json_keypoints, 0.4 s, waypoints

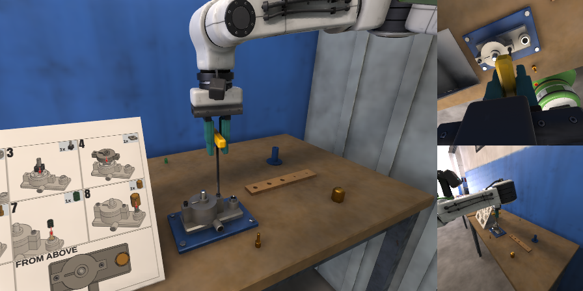R 757 237 192, -1 0 -100, -9 -100 0, 20. Base. Camera 356 364 364, 88 -29 -37, -31 -95 -2
{"arm": {"points": [757.6, 237.5, 312.3, 758.5, 257.0, 192.2, 755.0, 217.4, 192.3]}, "base": [0.0, 0.0, 0.000]}

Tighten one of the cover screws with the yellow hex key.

{"arm": {"points": [756.8, 238.9, 312.2, 749.2, 245.3, 192.2, 763.6, 231.3, 192.2]}}
